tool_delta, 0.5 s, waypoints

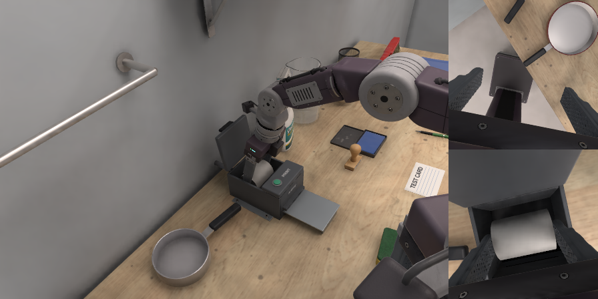R 16 656 694, -21 96 17, 63 0 78, 80. L 130 320 95, 0 100 0, -11 0 99, 110. Camera 740, -7 64 77, 99 11 0

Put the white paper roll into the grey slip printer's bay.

R497500509500500500494 L500500500
